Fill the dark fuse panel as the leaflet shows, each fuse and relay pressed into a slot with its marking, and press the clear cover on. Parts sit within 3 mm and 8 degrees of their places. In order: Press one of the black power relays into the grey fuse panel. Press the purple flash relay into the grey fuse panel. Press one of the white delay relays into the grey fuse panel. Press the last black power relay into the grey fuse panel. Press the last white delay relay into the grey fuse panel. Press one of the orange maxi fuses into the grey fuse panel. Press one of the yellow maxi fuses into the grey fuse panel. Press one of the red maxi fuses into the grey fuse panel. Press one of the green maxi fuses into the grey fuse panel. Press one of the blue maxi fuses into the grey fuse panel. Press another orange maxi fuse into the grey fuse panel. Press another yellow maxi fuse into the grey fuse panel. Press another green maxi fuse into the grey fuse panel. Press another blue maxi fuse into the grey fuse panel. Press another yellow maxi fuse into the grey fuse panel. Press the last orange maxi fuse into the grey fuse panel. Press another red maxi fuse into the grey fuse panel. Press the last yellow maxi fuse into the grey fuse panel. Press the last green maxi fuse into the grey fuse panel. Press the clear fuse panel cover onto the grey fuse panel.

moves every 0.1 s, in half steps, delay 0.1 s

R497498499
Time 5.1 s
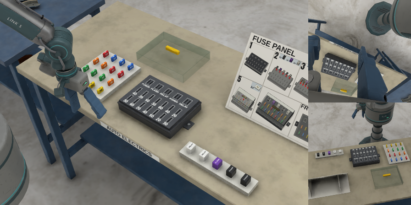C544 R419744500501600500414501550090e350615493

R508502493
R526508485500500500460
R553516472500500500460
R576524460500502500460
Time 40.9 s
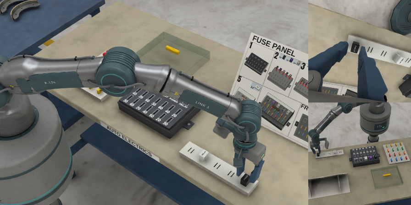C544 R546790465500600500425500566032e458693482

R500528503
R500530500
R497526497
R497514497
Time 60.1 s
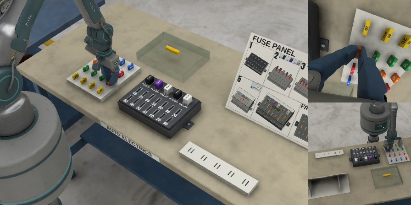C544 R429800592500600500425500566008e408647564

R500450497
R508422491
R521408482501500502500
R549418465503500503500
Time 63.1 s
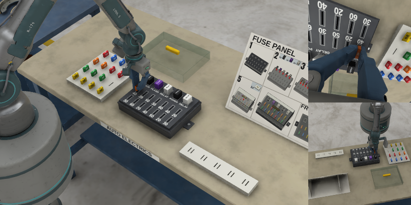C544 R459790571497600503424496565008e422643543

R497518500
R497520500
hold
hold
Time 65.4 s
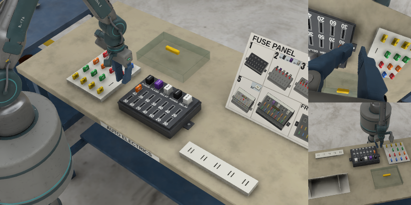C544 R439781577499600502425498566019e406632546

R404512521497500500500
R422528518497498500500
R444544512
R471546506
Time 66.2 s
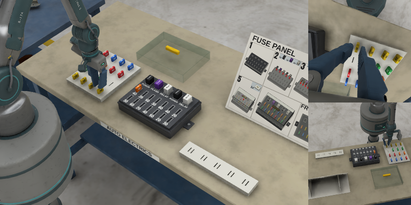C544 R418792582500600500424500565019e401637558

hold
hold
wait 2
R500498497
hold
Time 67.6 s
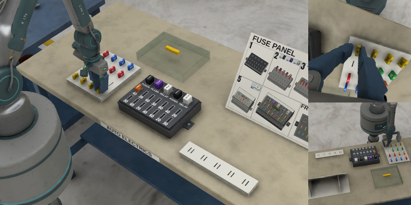C544 R419799581500600500424500565019e405643562

R499506496
hold
R499498498
R500498500502500499481
hold
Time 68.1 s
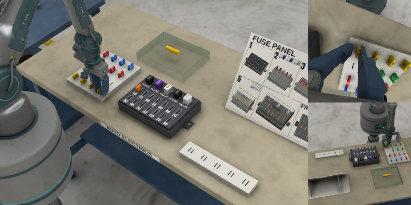C544 R419800581500600500424500565019e406643562

hold
hold
hold
hold
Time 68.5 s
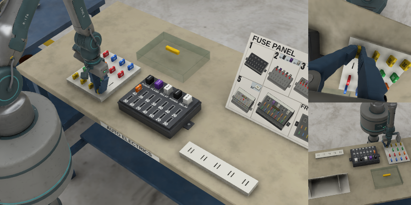C544 R419800581500600500424500565008e406643562

R499494498
R499474498
R500450497
R510422494
R525408489
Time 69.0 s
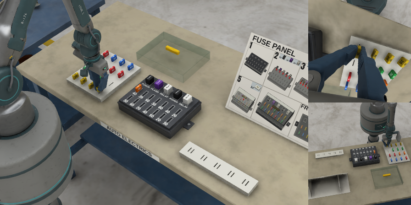C544 R420793581500600501424500565008e402636556

R554420480500502503500
R583444471
R603472466501500504500
R609488463
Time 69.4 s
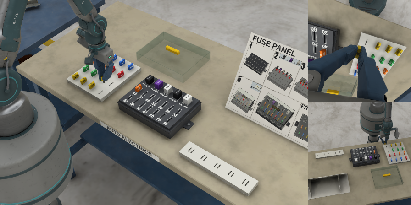C544 R433779577499600501425498566008e404630544

R608498462501500501500
R605500462
R598508465
R585518469
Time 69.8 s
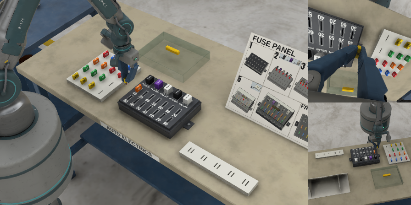C544 R455778569497600503424496565008e416635538

R555528480
R524530491501500499500
R504518499
R499506499
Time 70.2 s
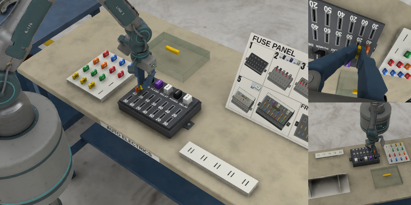C544 R466784566497600503424495565008e423640538

hold
hold
R499504499
R499512499
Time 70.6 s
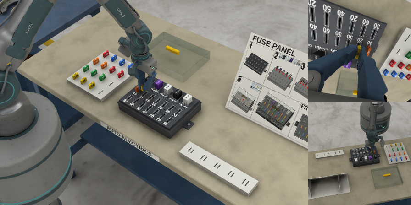C544 R466784566497600503424496565008e423641538

R497516500
R497514500
R496514498
R496514498
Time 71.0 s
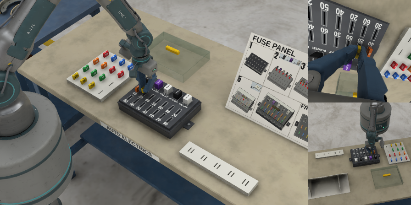C544 R466788566497600503424496565008e425643539

R499516499
R499518499
R499520499
R497522500
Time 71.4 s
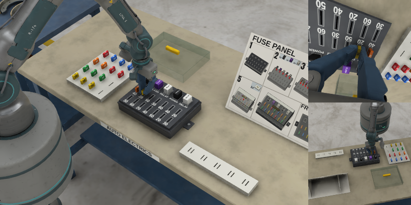C544 R466791566497600503424496565007e427645540

hold
hold
R497504497
R497496497
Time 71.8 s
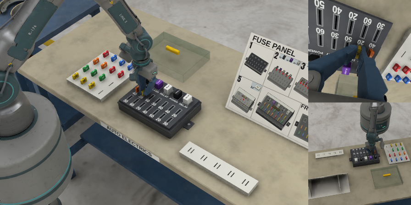C544 R466791566497600503424496565007e426645540

hold
hold
R497496497499500499514
R497496497499500499508
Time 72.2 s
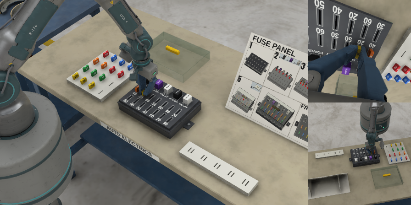C544 R466791566497600503424496565007e426645540

hold
hold
R499494499
R497488500
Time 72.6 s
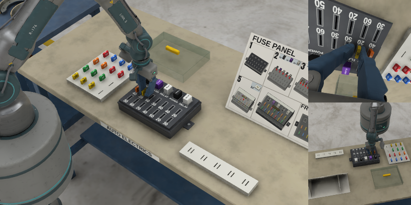C544 R466791566498600503424496565016e426645540

R497480500500500500500
R496466498
R494458503
R485458519
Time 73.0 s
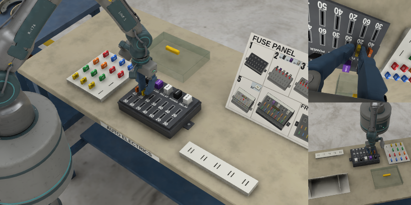C544 R466786566497600503424496565016e423641538

R470468538500500500503
R455480563499500499500
R442492579
R435496589499500499500
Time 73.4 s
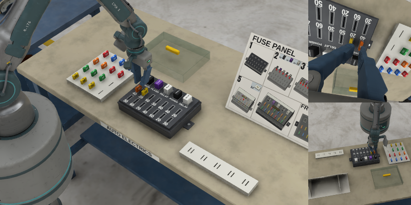C544 R459781576498600502425497566018e416638544

R433498590497500497500
R434500588
R437508585499500498500
R447526570
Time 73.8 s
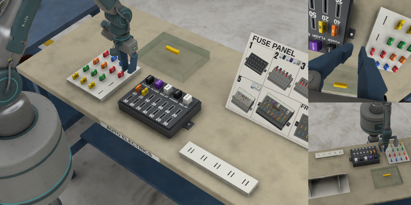C544 R445782594500600500425500566019e408640556

R459544554
R477548528
R491538511
R497518500502500499500
